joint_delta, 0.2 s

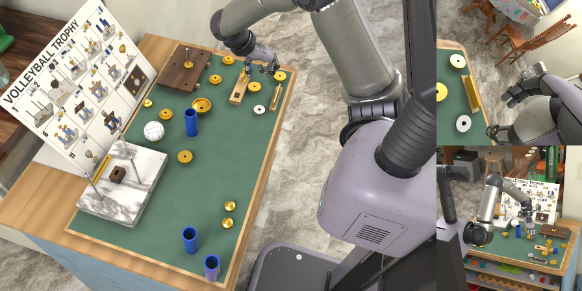R joints 149 0 -22 111 -18 -66 141, 346 -336 165, 0 0 -100, -87 -49 0, 36, tips 13 15 104, 20 63 105, 5 63 105, -9 34 55. Torso joints 747. Base. Camera 207 372 866, 19 -53 -83, -94 -33 -1

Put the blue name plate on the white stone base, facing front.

R482544452483523482538501t500500500i500500500r500500500 B500500500
